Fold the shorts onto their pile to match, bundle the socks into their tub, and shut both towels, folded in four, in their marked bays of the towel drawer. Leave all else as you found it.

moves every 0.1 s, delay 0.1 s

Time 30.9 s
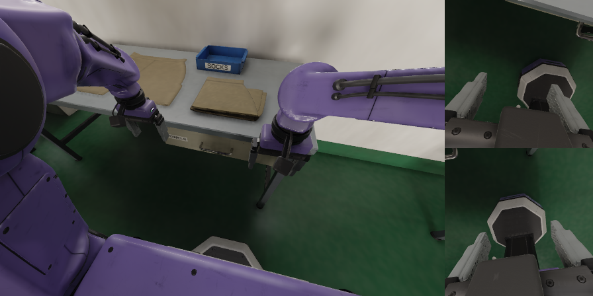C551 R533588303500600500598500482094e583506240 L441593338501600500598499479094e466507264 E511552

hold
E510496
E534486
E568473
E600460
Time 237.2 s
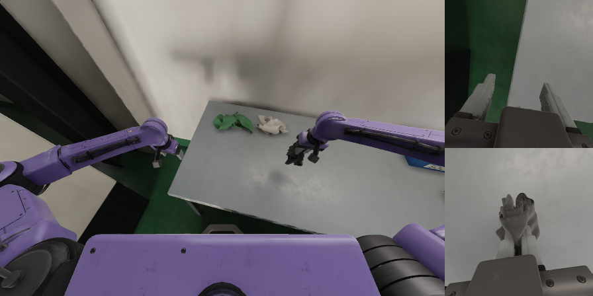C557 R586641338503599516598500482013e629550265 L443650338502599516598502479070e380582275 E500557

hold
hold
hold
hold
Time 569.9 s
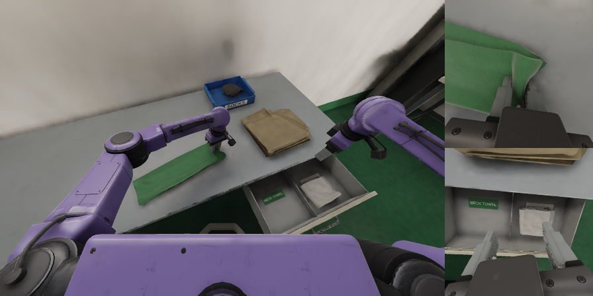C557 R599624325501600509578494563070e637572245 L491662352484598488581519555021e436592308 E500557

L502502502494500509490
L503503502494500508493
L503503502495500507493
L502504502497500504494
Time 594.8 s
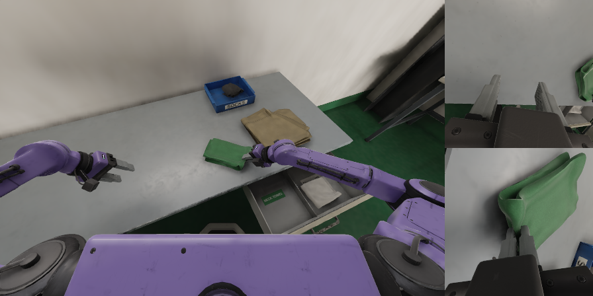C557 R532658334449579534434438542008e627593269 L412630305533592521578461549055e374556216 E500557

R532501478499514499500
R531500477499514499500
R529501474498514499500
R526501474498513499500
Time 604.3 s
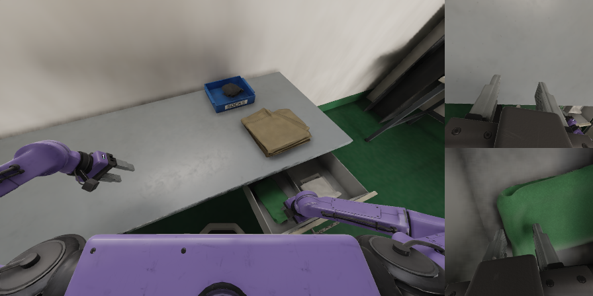C557 R582696280500600500457500590046e636584248 L412630305533592521578461550055e374556216 E500557

R504466508500500500504
R507462516
R511460524500500500504
R514460533
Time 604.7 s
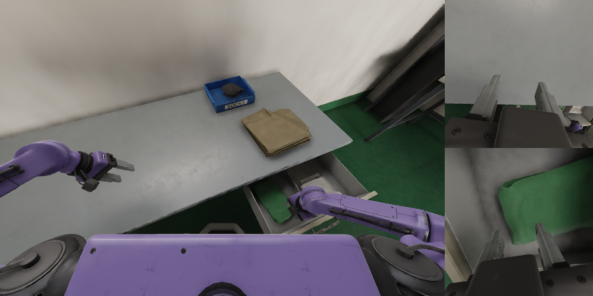C557 R583684283500600500457500590054e637578243 L412630305533592521578461549055e374556216 E500557

R517462539500500500504
R520466540
R521472537
R516482525
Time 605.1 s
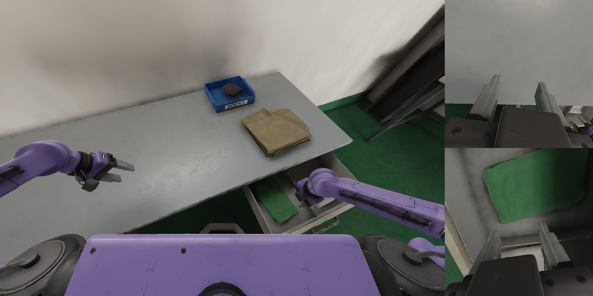C557 R589672295500600501457499590058e637575242 L412630305533592521578461549055e374556216 E500557

R509491513
hold
hold
hold
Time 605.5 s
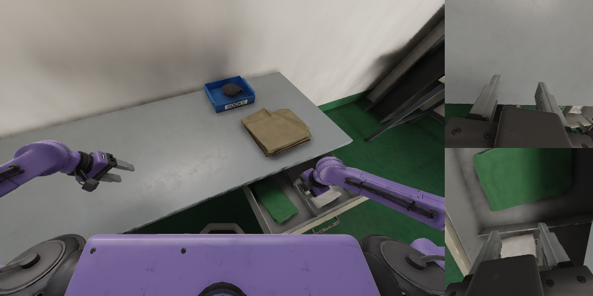C557 R592668300500600501457500590058e637574242 L412630305533592521578461549055e374556216 E500557

R509501504500507500503
R519502507500515500497
R526502509500521500500
R528503509500524500494
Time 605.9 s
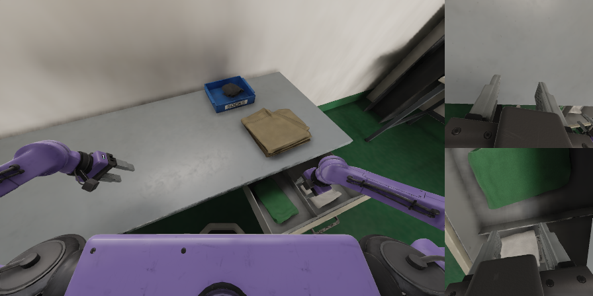C557 R596669302500600500469500595055e637574241 L412630305533592521578461550055e374556216 E500557

R528503509500524500500
R529503510500524500500
R530504510500524500500
R530505509500524500497
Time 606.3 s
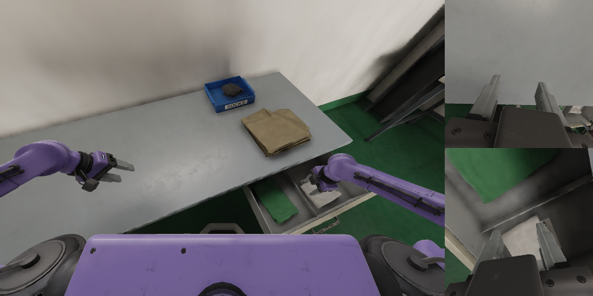C557 R605670305500600500496500600052e637573240 L412630305533592521578461549055e374556216 E500557

R530507509500524500507
R529507509500524499500
R530507510499524499500
R530507510499524499497
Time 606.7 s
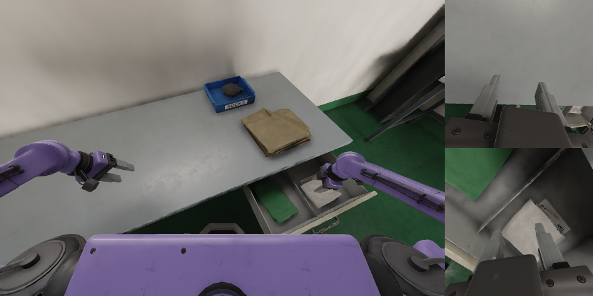C557 R615672308500600500523500597049e637574241 L412630305533592521578461549055e374556216 E500557

R532508510499524500500
R534509511498524500496
R536510512498524500500
R538511513497524500500
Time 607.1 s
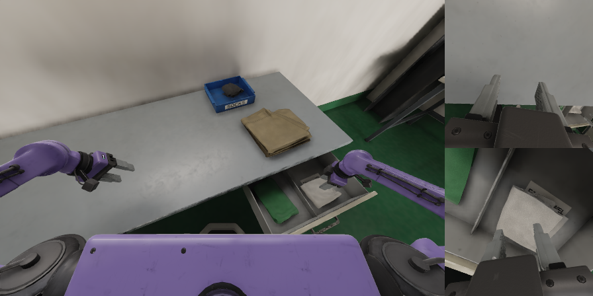C557 R625675312500600497549502587044e637575244 L412630305533592521578461549055e374556216 E500557

R537513513498524499500
R536514512498524499497
R533515511498524499500
R530516510497523500500
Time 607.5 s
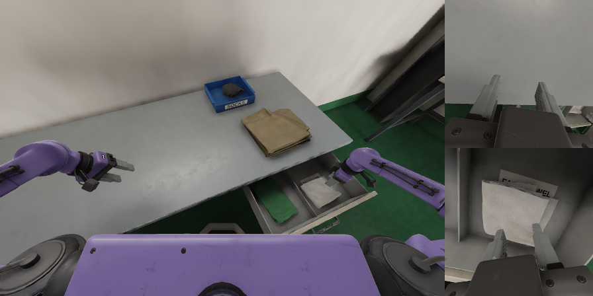C557 R637680316499600495571504570041e636579250 L412630305533592521578461549055e374556216 E500557

R525517508497522500500e495516519
R521518507498520500497e495517517
R517521505498516501500
R514524505499513502500
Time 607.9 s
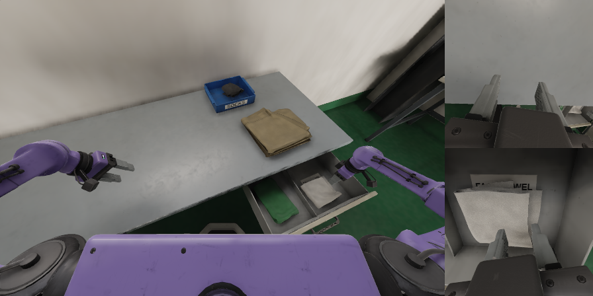C557 R644686319497600492586507551038e634584256 L412630305533592521578461550055e374556216 E500557

R511527504499511502500
R509528503499510502500
R505521502
R503511501500504501503
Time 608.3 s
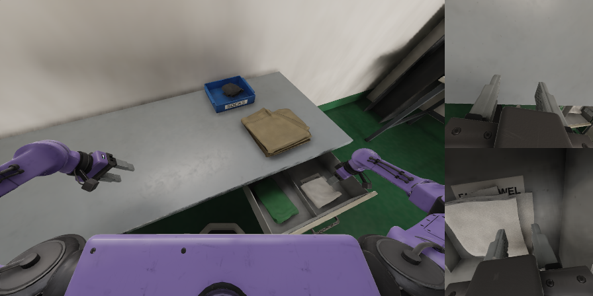C557 R647694320493599491591510541038e631589262 L412630305533592521578461550055e374556216 E500557

hold
hold
hold
R500500500500500500497
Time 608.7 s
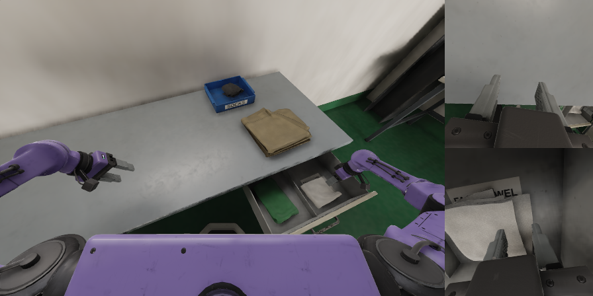C557 R648695321492599491591510539041e631590262 L412630305533592521578461549055e374556216 E500557

hold
hold
hold
R499508500
R499516499500500499504
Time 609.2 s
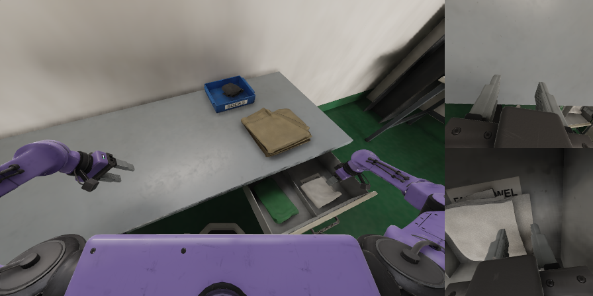C557 R648695321492599491591510539036e631590262 L412630305533592521578461549055e374556216 E500557

R499521499
R500520498
R500516499
R500513499
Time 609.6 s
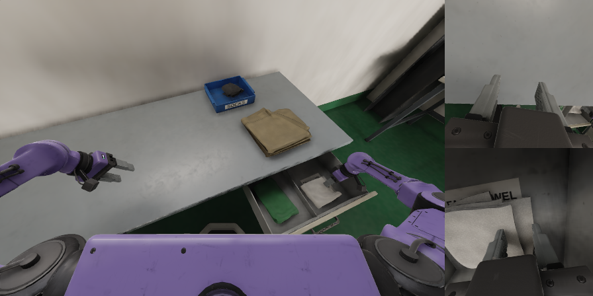C557 R647702320493599491591510540040e629594265 L412630305533592521578461550055e374556216 E500557

R500511500
R500510499
hold
hold
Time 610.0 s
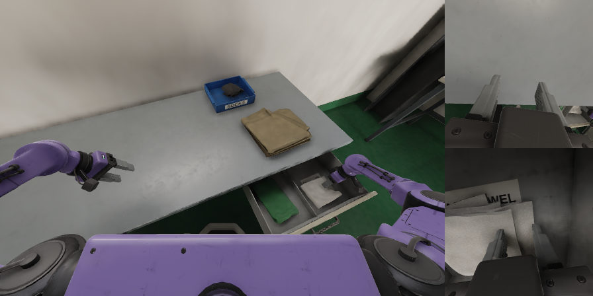C557 R648704320493599491591510539040e628596267 L412630305533592521578461549055e374556216 E500557

hold
hold
R500505499499499500495
R499504499499499502490
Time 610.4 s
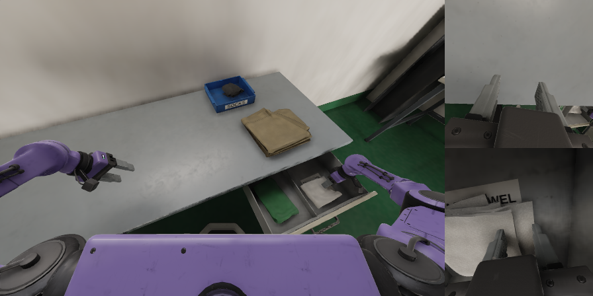C557 R648704320492599491591511539036e628596267 L412630305533592521578461549055e374556216 E500557

R499504498499500503500
R499505498499500503496
R499505498498500503500
R498505498498500503494
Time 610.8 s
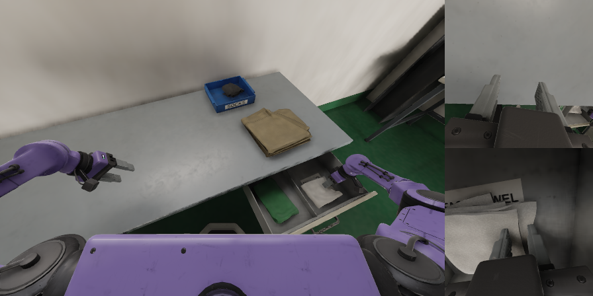C557 R647704320489599490591515539027e627597267 L412630305533592521578461549055e374556216 E500557

R497505497497500504500
R497505497498500505495
R497504497498500505500
R497504498498500504494
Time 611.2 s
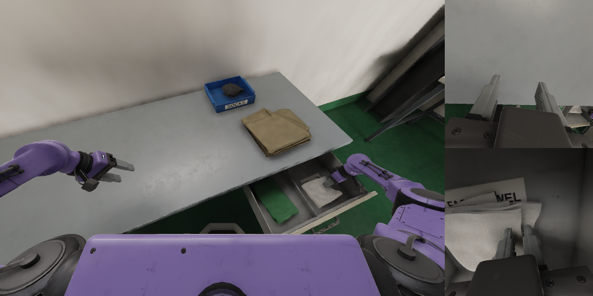C557 R646704319483598488590520539017e626598269 L412630305533592521578461549055e374556216 E500557

R497504498
R496504498498500502496
hold
R497503498499500501495
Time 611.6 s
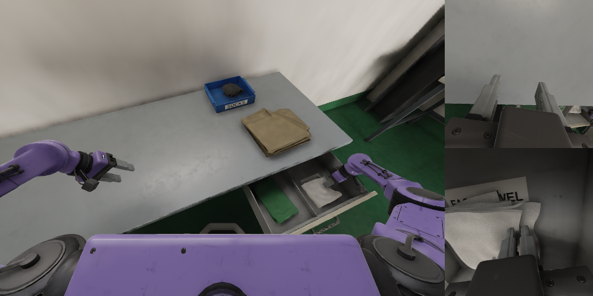C557 R645704319481597486589523538009e625599270 L412630305533592521578461549055e374556216 E500557

R498503499500500501495
R498505498
hold
hold
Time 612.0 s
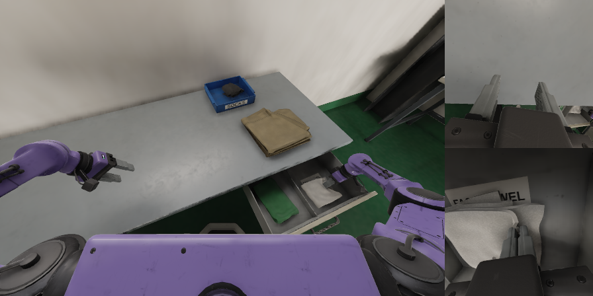C557 R645704319480597486589524538006e625599269 L412630305533592521578461549055e374556216 E500557

hold
R498501499
R497497498
R496493498
R495490497499500500490e507492488
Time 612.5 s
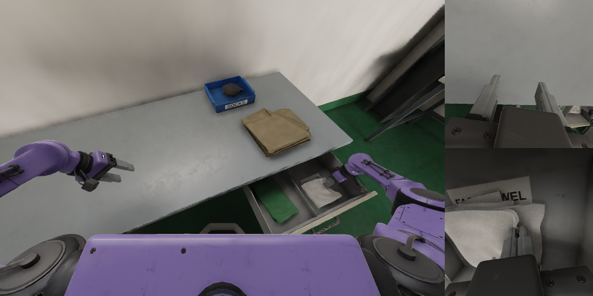C557 R644702319480597486589524538004e626597268 L412630305533592521578461549055e374556216 E500557

R494487496e509490489
R493486496e509488488
R492484497e509486488
R491484496
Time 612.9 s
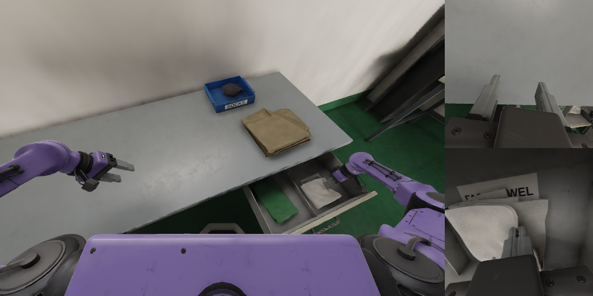C557 R642698317480597486589524538003e629594264 L412630305533592521578461550055e374556216 E500557

R493488498
hold
hold
R499500500
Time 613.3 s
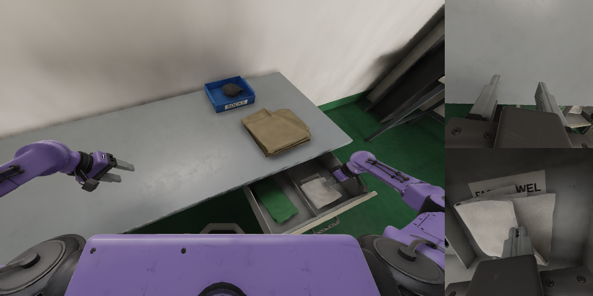C557 R640695317480597486589524538003e631591262 L412630305533592521578461549055e374556216 E500557

hold
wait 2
R503506501
R506512502
R509517503
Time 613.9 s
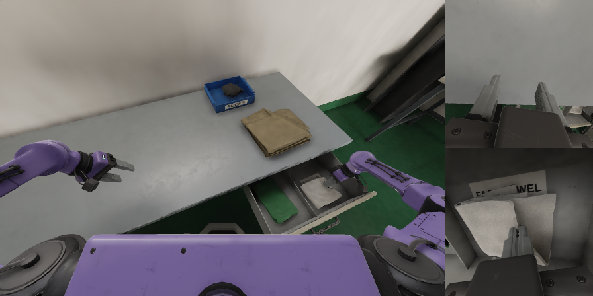C557 R641696317480597486589524538003e630593263 L412630305533592521578461549055e374556216 E500557

R510518504
R510517504500500498500
R508515503501499497514
R506512502502499496509
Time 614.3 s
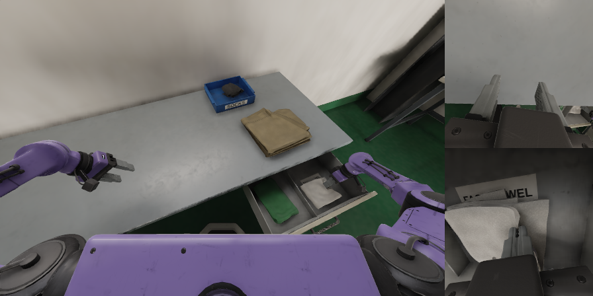C557 R644702318480597485589524538004e626597267 L412630305533592521578461550055e374556216 E500557

R504509501502499495506
R504505501503500495500
R504503501503500495510
R503502501502500495500
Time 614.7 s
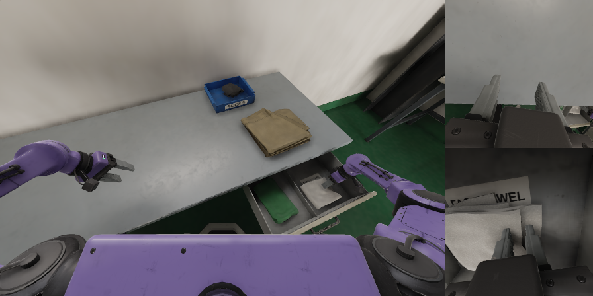C557 R645704319485598488590518539032e627597267 L412630305533592521578461549055e374556216 E500557

R502503500501500496507
R500503499501500497500
R498503498500500499504
R496503498
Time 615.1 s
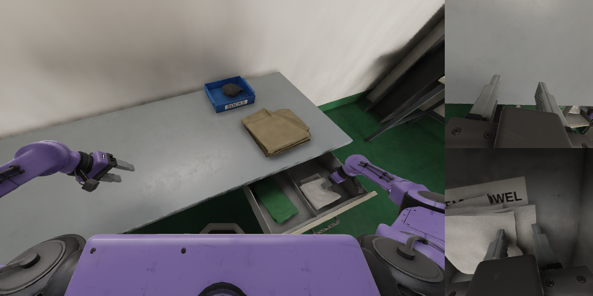C557 R646705319489599489591514539043e628596266 L412630305533592521578461549055e374556216 E500557

R495503498499500501500
R495503498499500503500
R495504498498500505500
R496505499497500507500
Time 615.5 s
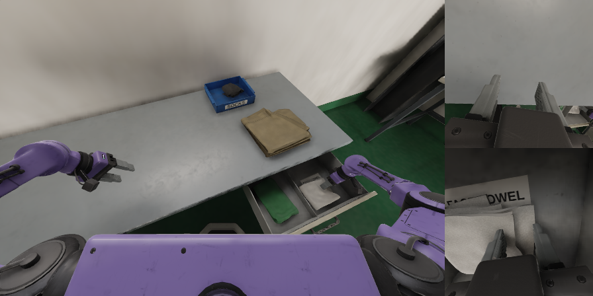C557 R645705318487599489591516539043e627597266 L412630305533592521578461549055e374556216 E500557

R496505499496500508505
hold
R497506499498500504500
R498506499499500502496
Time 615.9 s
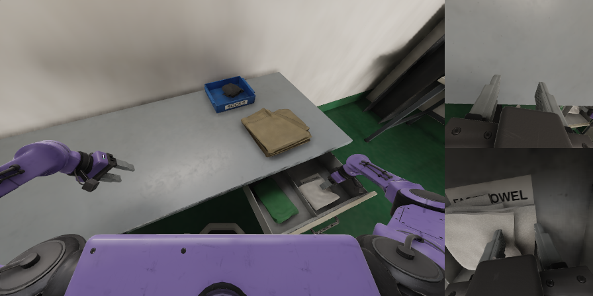C557 R645704319481597486589523538047e626599269 L412630305533592521578461549055e374556216 E500557

hold
hold
hold
hold
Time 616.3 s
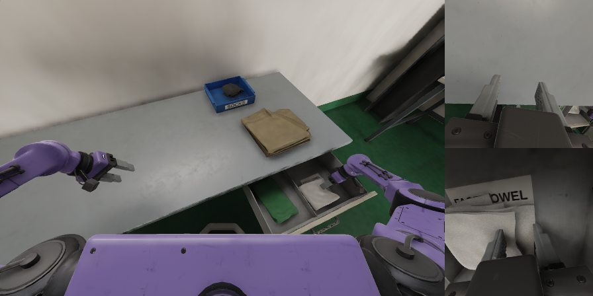C557 R645704319480597486589524538043e626599269 L412630305533592521578461549055e374556216 E500557

hold
R497505500499500501497
R497505500499500501490
R496504500499500501495
R496504499499500501497
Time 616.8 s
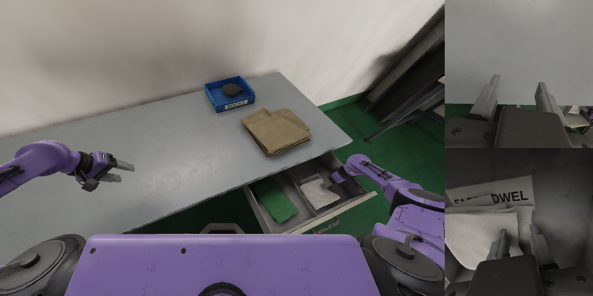C557 R644704319480597486589524538035e625599269 L412630305533592521578461549055e374556216 E500557

R495504499
R496504499499500502494
R495504498499500503500
R496503498498500504495
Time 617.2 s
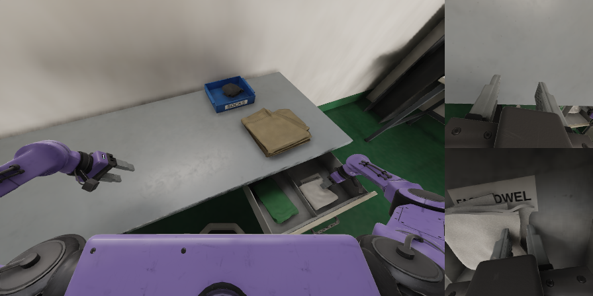C557 R643705318478597485589526538025e625599269 L412630305533592521578461549055e374556216 E500557

R495503498497500505500
R495503498497500506495
R495503498497500507500
R495503498497500507494
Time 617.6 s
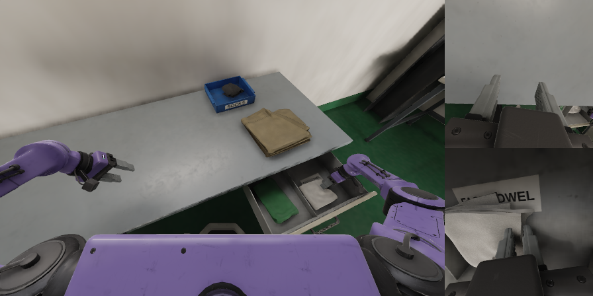C557 R642704318473595483587532537016e623602271 L412630305533592521578461549055e374556216 E500557

R495502497497500506500
R495501497497500505497
R495500497498500504500
R496500498498500504500
